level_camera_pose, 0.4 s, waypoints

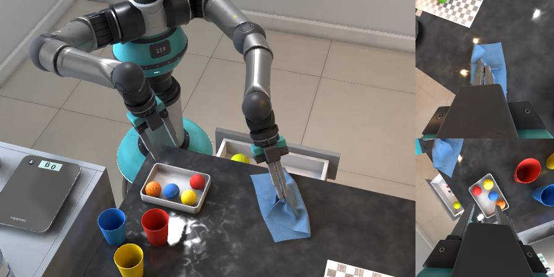R -136 999 925, 26 97 -2, -81 21 -55, 49. L 148 1106 864, 27 83 -48, -96 18 -23, 2. Camera 1923, -2 72 69, 100 3 0
R466750481526597498419521445049 L537776466527583452404518477002

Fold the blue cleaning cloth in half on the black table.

R491758478545589499429535438037 L541773467507583445403492476000
